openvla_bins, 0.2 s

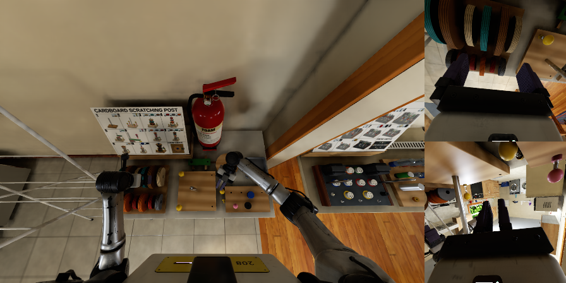R 41 237 755, -42 88 23, 89 45 -10, 14. L -347 180 664, -1 23 97, 100 -1 1, 94. Base. Head 0 69. Camera 873, 0 -36 -93

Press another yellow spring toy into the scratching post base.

131 141 133 139 125 105 38 128 128 128 128 128 128 255 128 128 128 128 128
